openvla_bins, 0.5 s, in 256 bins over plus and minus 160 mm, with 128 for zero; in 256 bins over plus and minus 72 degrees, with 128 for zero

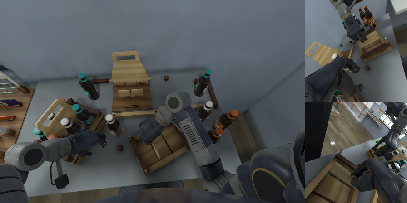R -7 161 637, 0 50 87, -88 42 -24, 0, tips 16 38 124, 24 53 125, 7 52 125, -10 43 55, -22 42 50. L -223 186 588, 0 50 86, -75 57 -33, 41, tips 15 -19 124, 24 -75 125, 6 -74 125, -10 -40 66, -21 -39 59. Base. Head -6 60. Camera 735, 0 -50 -87

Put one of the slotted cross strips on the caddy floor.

128 131 132 127 125 126 0 128 128 128 128 128 128 128 128 128 128 128 128 128 128 128 128 128 128 128 128 128 109 128 128 128 128 128 128 128 128 128 128 128 128 128 128 128 128 128 128 128 128
